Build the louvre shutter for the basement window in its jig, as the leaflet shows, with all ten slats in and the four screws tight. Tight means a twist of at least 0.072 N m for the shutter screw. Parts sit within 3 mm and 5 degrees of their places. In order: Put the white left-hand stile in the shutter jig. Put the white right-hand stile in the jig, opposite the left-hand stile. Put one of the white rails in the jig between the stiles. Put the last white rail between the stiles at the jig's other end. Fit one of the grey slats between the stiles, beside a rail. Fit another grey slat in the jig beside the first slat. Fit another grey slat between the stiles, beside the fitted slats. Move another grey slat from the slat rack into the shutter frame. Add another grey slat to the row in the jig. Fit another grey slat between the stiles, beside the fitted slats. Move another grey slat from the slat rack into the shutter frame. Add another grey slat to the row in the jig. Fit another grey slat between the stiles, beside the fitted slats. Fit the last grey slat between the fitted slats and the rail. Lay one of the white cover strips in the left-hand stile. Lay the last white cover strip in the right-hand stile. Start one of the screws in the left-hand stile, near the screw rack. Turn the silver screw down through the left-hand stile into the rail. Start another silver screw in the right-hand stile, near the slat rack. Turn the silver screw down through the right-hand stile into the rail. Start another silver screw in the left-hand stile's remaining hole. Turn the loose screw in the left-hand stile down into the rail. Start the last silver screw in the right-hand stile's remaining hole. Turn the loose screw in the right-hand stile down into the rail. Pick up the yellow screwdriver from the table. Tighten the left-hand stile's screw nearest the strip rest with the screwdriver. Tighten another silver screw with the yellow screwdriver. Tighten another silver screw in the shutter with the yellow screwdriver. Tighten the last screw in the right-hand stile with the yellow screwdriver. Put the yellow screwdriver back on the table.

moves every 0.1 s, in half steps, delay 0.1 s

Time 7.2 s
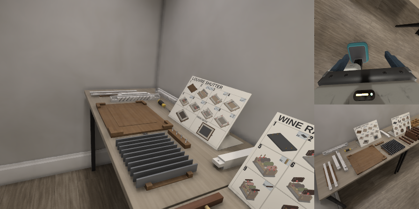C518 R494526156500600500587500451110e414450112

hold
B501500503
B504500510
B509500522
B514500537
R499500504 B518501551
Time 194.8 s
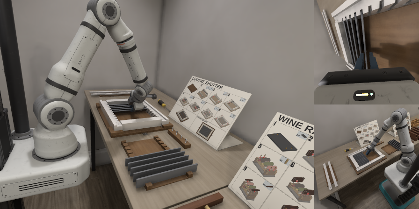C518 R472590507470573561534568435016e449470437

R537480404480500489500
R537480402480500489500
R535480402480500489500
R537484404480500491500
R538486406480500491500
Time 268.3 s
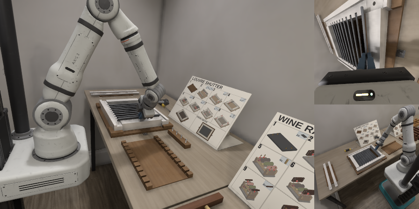C518 R487589477472576559534565432005e453468423

hold
R496502501498498498500
hold
hold
hold
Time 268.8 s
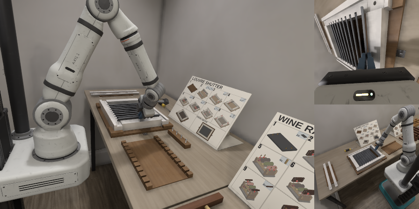C518 R487589478472577557535564431005e453468423

hold
hold
hold
hold
R500500500
hold
hold
hold
hold
R500500500500500500515
R500500500500500500504
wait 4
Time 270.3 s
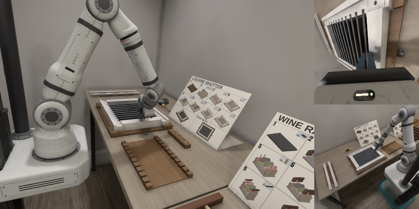C518 R487589478471577557535564432007e453468423

hold
hold
R503488491
R506476487
R504462487495500497500
R499456496489500494534
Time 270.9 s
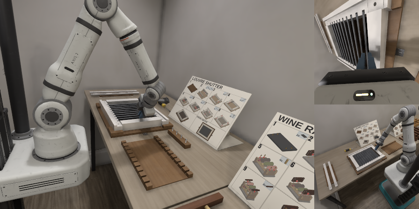C518 R487586476471577557535564431008e451467422

R487456517480500489500
R476460535473500487500
R472462546471500485500
R470462548469500483500
R470462548469500483500
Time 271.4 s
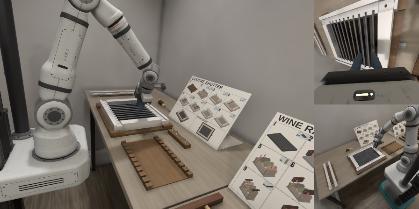C518 R483576481479589541540546421035e436462421

R470462546469500485500
R469460544469502485500
R471460544471502485500
R473464541473500485500
R478468535476500488500
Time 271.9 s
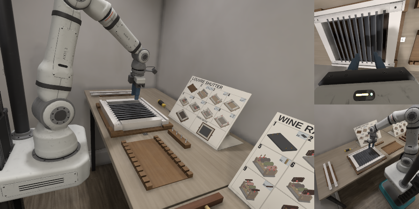C518 R476565493493599515544517412042e428461424

R483476528482500491500
R487482519489500494500
R494490509493500497500
hold
hold
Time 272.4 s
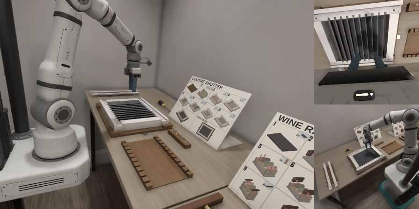C518 R472559500500600500545500411042e427462429

hold
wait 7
R502500500 B500500501
hold
B500500503
R500500498500502500500 B500500504
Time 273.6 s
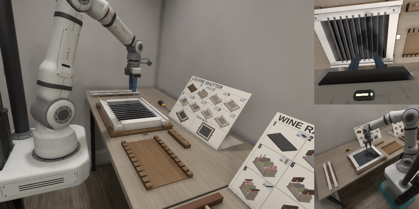C518 R472560500500600500545500411042e428462429

B500500506
B500500508
R502500500 B500500510
R502500498 B500500510
R504500497 B500500511
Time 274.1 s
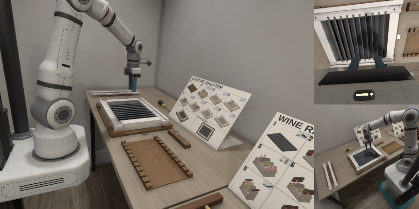C518 R472560500500600500545500411042e427462429

R506500497500502500500 B500501512
R507498495 B500501513
R509500494500502500500 B501501513
R511500494500504500500 B501501514
R511500494 B500501515
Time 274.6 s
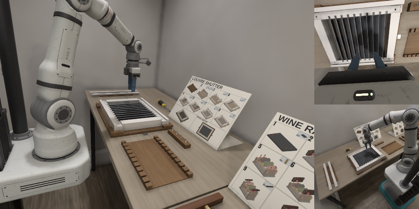C518 R471560500500600500546500411042e427462429

R509500492500502500500 B500501517
R509500492500504500500 B500501518
R513500492 B500501518
R514500489500504500500 B500501519
R514500489500504500500 B500502520
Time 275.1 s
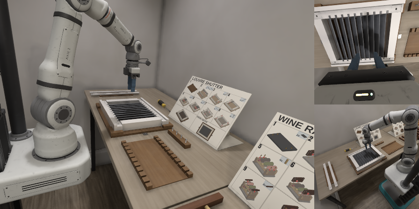C518 R470560501500600500546500411042e427462429

R515500491500504500500 B500502521
R517500491500504500500 B500502522
R518500489500506500500 B500502523
R518500489500506500500 B500502523
R518498487500506500500 B500502524
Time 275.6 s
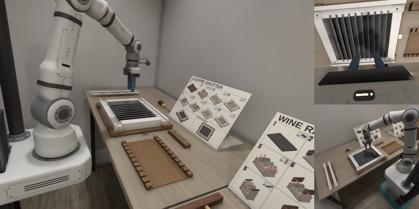C518 R470560501499600500547500411042e427462430

R520498486500506500500 B500503524
R522502486500506500500 B500503525
R520500486500506498500 B501503527
R522500486500506498500 B500503527
R522500486500506500500 B500503528
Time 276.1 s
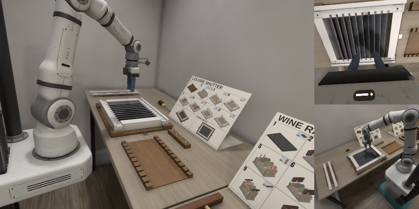C518 R470560501500600500547500412042e426462430

R523500484500506500500 B499504529
R521500484500506500500 B500504530
R523500484500508500500 B500504530
R525500483500508500500 B501505531
R527500483500508500500 B501505531
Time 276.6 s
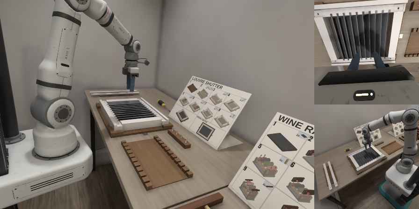C518 R469560502500600500547500412042e425462430

R527500483500508500500 B501505531
R527500481498508500500 B500505532
R529500481498508498500 B500505533
R527500481500508498500 B501506534
R527500481500508500500 B502507535
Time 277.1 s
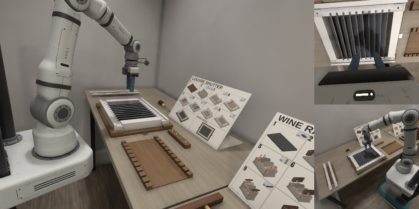C518 R468560501500600499548499412042e425462430

R529500482500508500500 B502507535
R533500480500510500500 B501507534
R531498478500510500500 B501507534
R533500478500510500500 B501508534
R533500478500508500500 B501508536
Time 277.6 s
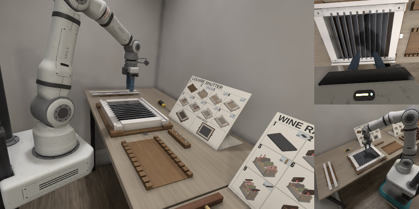C518 R468560502499600499548500412042e424462431

R531500478500508500500 B501508536
R533502480500510500500 B501508537
R531500478500510498500 B502509538
R533500480500510498500 B502509538
R533500478500510500500 B502509538
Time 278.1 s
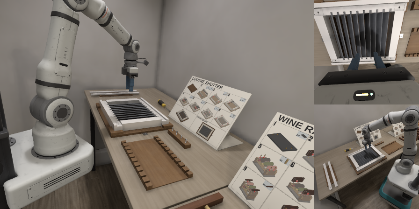C518 R468560502500600500548500412042e424461431

R534498476500510500500 B503510539
R535500477500510500500 B504510538
R537500477500510500500 B504510537
R538500475500510500500 B503511537
R538500475500510498500 B503511537
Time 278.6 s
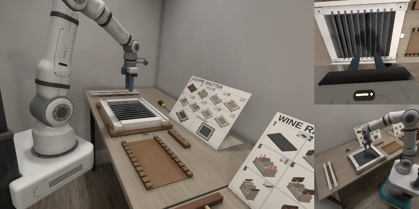C518 R467560502499600500549500413042e423461431

R536500475498510498500 B503511538
R536500475498510500500 B503512539
R536500475500512500500 B503512538
R536500475500512500500 B503512538
R538500475500510500500 B502512536
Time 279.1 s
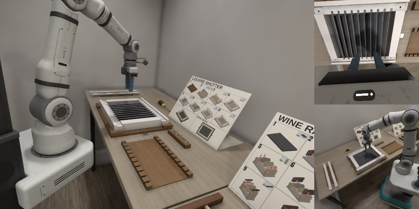C518 R467560502500600500549500413042e422461432

R540500474500510500500 B502513537
R538500475500512498500 B502513537
R536500475500510498500 B502513537
R536500475500510500500 B502514537
R535500477500510500500 B502514538
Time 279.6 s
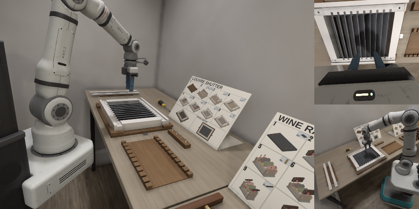C518 R468560502500600500549500413042e422461432

R535500477500510500500 B501514539
R534500476500510500500 B501515539
R536500475500510500500 B501515539
R535500477500510498500 B501515540
R536500475500512498500 B501516540
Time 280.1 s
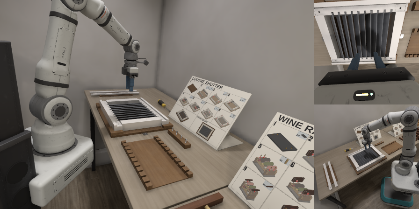C518 R468560503500600500549500413042e421461433

R536500475500512500500 B500516538
R538500475498512500500 B500516537
R540500472498510500500 B500517537
R536500473500510500500 B500517537
R535500477500510500500 B500517536
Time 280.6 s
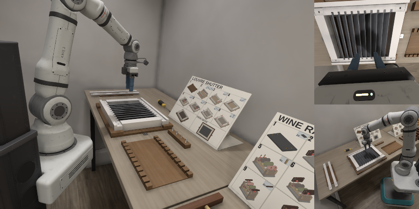C518 R468560503500600499549500413042e420461434

R536500475500510500500 B500517536
R536500475500510498500 B499518536
R536500475500512498500 B499518535
R536498475500510500500 B499518536
R533500478500510500500 B500519535
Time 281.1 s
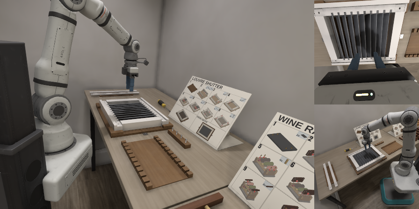C518 R468559503500600500549500413042e420461434

R533502480500510500500 B499519533
R536500475500510500500 B499519533
R536498475500510500500 B498520533
R533500478500510500500 B498520533
R532500476500510500500 B498520534
